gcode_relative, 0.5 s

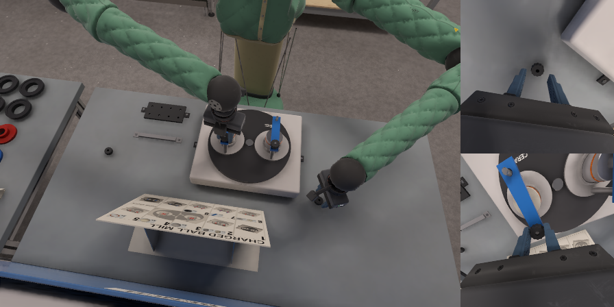R 728 64 181, 0 0 -100, 5 100 0, 27. L 787 422 47, 0 0 -100, -88 -47 0, 44. Base. Camera 1129 196 903, -43 -12 -89, -28 96 0

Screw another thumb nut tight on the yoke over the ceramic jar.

T1 G91 G1 X-0.6 Y-0.5 Z-0.3 A-0.1 B0.0 C-55.9 S0.1
